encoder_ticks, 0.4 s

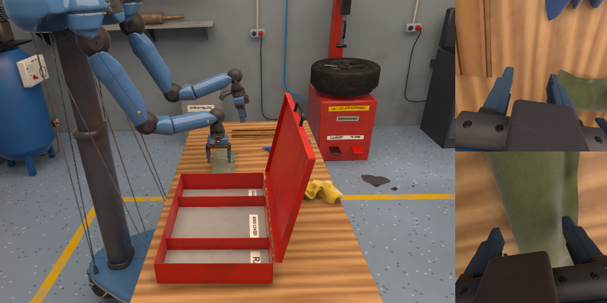R joints -31 16 73 0 -89 -60, 467 19 44, 0 0 -100, 100 2 0, 86. L joints 5 19 91 1 -100 -8, 578 258 163, 17 -1 -99, -5 -100 0, 50. Torso joints 832. Base. Camera 638 -1436 834, -8 89 -45, 100 7 -4
1692,2230,2884,2047,1030,1371,86,2110,2259,3080,2064,913,1957,50,832,0,0,2048

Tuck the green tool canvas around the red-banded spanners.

1691,2236,2827,2047,1080,1371,86,2110,2259,3080,2064,913,1957,50,832,0,0,2048
